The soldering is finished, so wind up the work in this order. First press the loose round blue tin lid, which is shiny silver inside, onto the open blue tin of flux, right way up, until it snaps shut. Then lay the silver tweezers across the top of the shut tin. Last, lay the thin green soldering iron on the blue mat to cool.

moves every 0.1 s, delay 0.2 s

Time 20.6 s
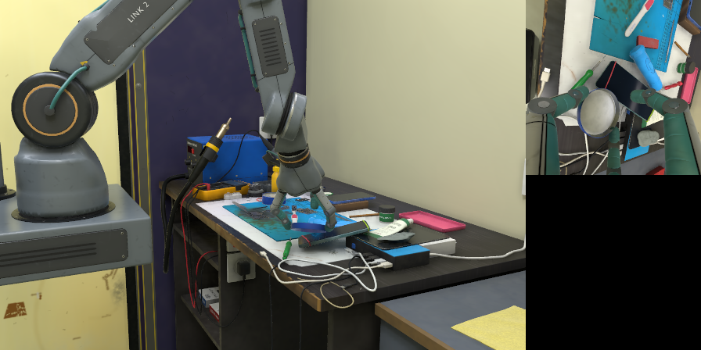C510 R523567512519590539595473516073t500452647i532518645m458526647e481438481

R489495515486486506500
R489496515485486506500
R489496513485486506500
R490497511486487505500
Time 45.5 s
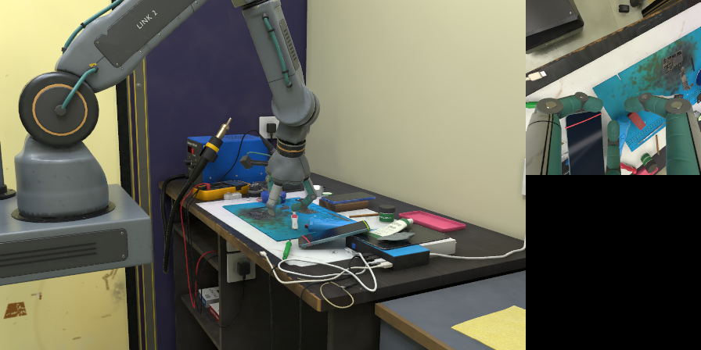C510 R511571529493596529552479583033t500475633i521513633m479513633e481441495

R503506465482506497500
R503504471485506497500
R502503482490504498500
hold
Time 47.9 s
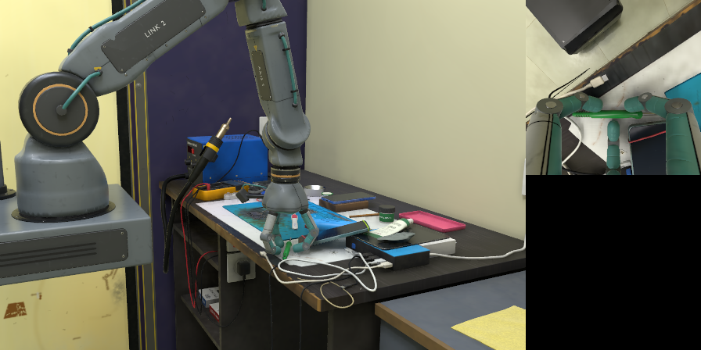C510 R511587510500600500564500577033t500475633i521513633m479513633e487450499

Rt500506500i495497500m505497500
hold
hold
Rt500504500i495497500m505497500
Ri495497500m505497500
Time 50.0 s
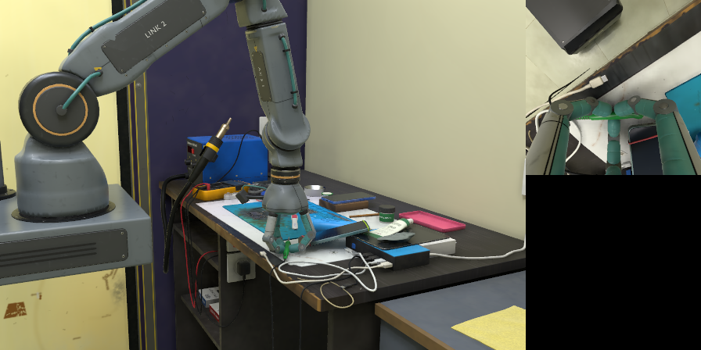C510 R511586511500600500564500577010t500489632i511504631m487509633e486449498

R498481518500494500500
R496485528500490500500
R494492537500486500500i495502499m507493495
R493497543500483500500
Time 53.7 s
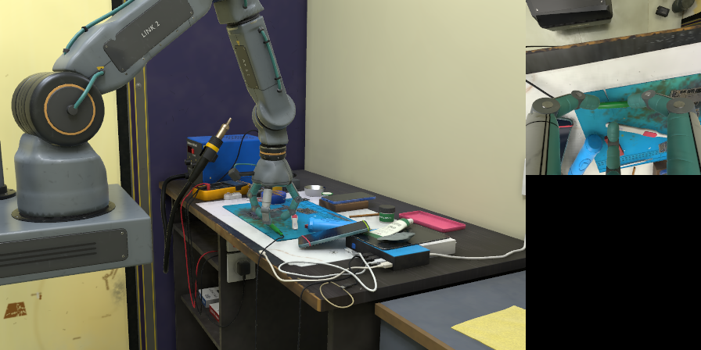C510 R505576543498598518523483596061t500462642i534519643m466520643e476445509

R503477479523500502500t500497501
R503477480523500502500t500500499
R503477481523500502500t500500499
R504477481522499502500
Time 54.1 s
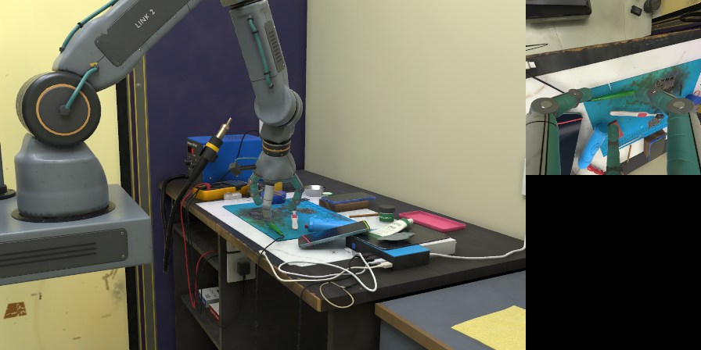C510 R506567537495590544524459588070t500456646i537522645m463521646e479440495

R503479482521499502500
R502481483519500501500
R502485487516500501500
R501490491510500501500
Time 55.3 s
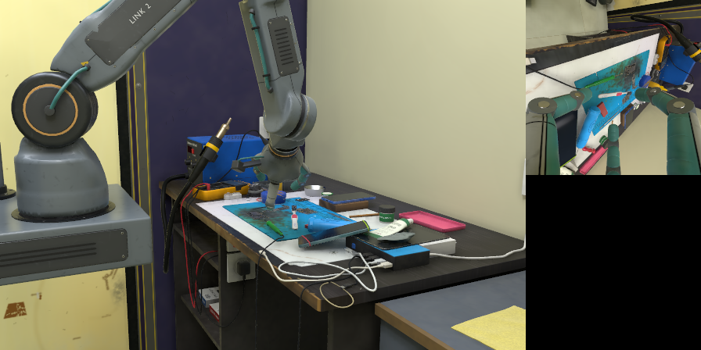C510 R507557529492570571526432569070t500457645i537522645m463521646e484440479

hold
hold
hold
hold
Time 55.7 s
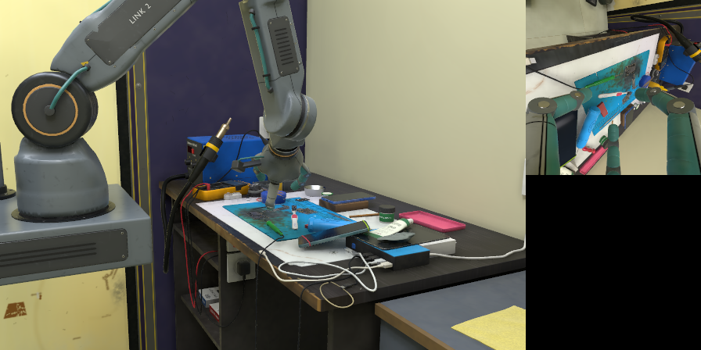C510 R507557529492570571526432569070t500457645i537522645m463521646e484440479

done
